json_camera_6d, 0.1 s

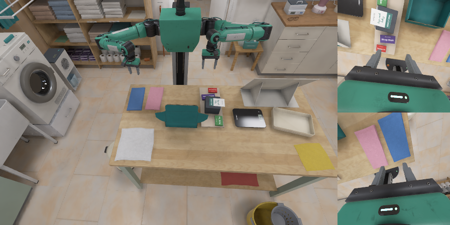R -258 -301 1272, 4 58 81, -98 -15 16, 50. L 279 -316 1173, 4 71 70, -100 -3 8, 70. Base. Camera 1988, -5 -58 -81
{"right": {"position": [-0.258, -0.301, 1.272], "rotation": [-0.210, 0.801, -0.560, -0.977, -0.146, 0.157], "gripper": 0.050}, "left": {"position": [0.279, -0.316, 1.173], "rotation": [-0.079, 0.705, -0.705, -0.996, -0.029, 0.083], "gripper": 0.070}, "base": [0.000, 0.000, 0.000]}

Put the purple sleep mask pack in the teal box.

{"right": {"position": [-0.259, -0.301, 1.272], "rotation": [-0.210, 0.801, -0.560, -0.977, -0.145, 0.159], "gripper": 0.050}, "left": {"position": [0.278, -0.317, 1.173], "rotation": [-0.080, 0.704, -0.706, -0.996, -0.028, 0.085], "gripper": 0.070}, "base": [0.010, 0.025, 0.000]}
